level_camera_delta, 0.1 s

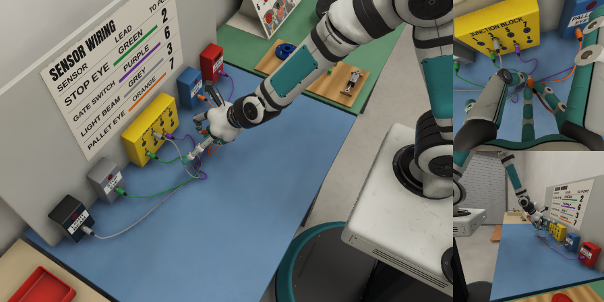R -65 837 660, -56 76 33, 80 60 -4, 18, tips 0 -16 147, 113 -37 129, 11 14 147, -11 13 147, -111 -36 131. Base. Camera 958, -1 82 58, 100 1 0

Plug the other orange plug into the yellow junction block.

R480502521500511509502t500500500i500499500m473496487r527496487l498499497 B500500500
